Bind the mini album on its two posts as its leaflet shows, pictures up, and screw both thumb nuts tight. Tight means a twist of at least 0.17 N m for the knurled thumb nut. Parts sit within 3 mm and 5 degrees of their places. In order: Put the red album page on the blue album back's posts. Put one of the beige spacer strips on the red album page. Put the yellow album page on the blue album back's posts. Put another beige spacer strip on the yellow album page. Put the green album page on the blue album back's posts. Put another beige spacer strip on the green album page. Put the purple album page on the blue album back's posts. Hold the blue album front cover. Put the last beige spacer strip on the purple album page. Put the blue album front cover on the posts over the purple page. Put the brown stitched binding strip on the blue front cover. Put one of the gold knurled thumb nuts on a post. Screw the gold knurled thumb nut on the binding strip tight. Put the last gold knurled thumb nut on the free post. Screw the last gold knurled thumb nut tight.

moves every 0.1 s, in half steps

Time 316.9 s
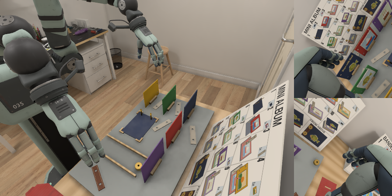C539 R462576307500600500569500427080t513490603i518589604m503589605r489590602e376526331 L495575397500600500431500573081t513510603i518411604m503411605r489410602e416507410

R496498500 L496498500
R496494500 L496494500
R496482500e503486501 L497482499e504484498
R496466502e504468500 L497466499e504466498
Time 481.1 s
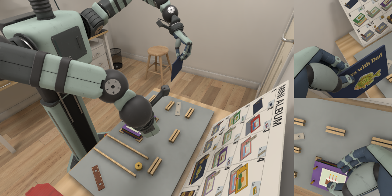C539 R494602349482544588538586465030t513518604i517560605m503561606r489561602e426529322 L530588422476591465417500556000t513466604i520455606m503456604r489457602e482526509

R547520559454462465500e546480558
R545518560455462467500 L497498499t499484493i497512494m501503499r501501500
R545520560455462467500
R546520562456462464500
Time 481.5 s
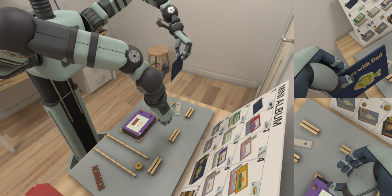C539 R505608361475576561568558455030t513518604i517560605m503561606r489561602e435524335 L530588422476591465417500556000t513466604i518455605m504455605r490456602e482526509

R544522563456464464500
R543520561454464465500
R544520558455464467500
R540522554458466469500
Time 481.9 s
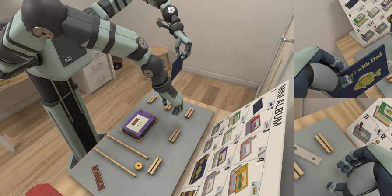C539 R515613372484595526589525463030t513518604i517560605m503561606r489561602e443522352 L530588422476591465417500556000t512466604i517455605m504455605r490456602e482526509

R532526547464470471500
R521528539471476477500
R512528525481482485500
R507524514489490492500
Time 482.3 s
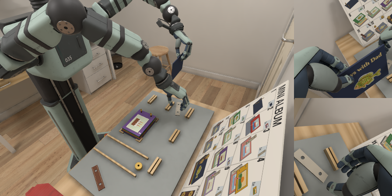C539 R522619380498600502597503477030t513518604i517560605m503561606r489561602e448525364 L530588422476591465417500556000t512466604i517455605m504455605r490456602e482526509

R503518505496496495500
hold
hold
R497498499
hold
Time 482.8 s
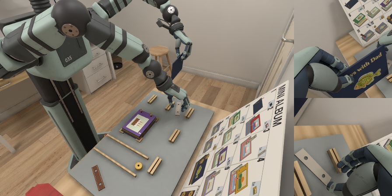C539 R523622381499600500598501479030t513518604i517560605m503561606r489561602e449527366 L530588422476591465417500556000t512466604i517455605m504455605r490456602e482526509

hold
hold
R496498497
hold
R496498497 Lt501484493i500511495r500502499
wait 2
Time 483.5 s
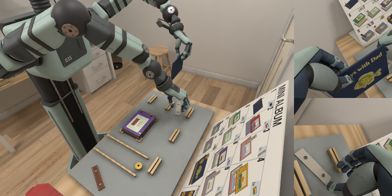C539 R523622381499600500598501479030t513518604i517560605m503561606r489561602e449527365 L530588422476591465417500556000t513466604i519455605m504455605r490456602e482526509

Ri500502501m500499499
Rt500493502i499509502m500492495r500496498
Rt500483501i498518501m501479481r501484489
Rt500476499i496523498m502479469r502475472
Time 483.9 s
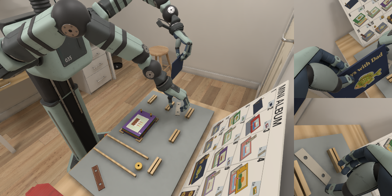C539 R523622381499600500598501479037t512511606i516570607m503550598r489554598e449527365 L530588422476591465417500556000t513466604i519455605m504455605r490456602e482526509

Rt500479498i496519497m502486466r502478461
Rm501495479r501491468
Rm500500490r501499482
Rm500500496
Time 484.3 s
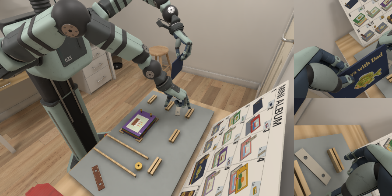C539 R523622381499600500598501479059t512490604i513589604m505536565r491534558e449527365 L530588422476591465417500556000t513466604i519455605m504455605r490456602e482526509

Rt500499500
Rr500500499
R496500497t500507501i500493501m500500499
R496504497t500510499i500490498
R496510497t500511494i500488493
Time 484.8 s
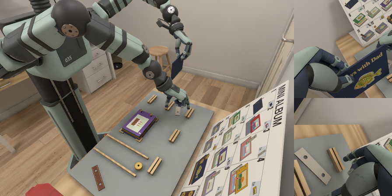C539 R522622380499600500598501479050t513496604i513582605m505537562r492534556e449527365 L530588422476591465417500556000t513466604i519455605m504455605r490456602e482526509

R496514500t500510490i500490489
R496518500499500498500t500509488i500491489
R496520500t501510492i501491494
R496522500t501510495i501491497
